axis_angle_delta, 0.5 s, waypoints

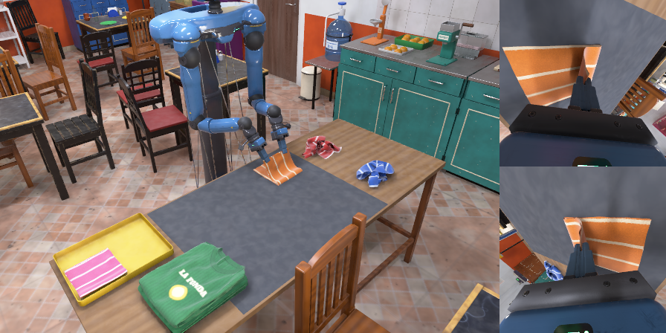R 497 -73 897, 54 18 -82, -84 0 -55, 2. L 498 55 896, 54 -17 -82, 83 0 55, 2. Base. Camera 1738 -1190 1981, -65 52 -56, 65 76 -3

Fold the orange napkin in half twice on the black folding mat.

right position: -3.2 0.0 -1.5; rotation: -0.02 -1.00 0.00 8.6; gripper: 0.0
left position: -3.3 0.0 -1.6; rotation: 0.00 -1.00 0.01 8.6; gripper: 0.0
base: 0.0 0.0 0.0
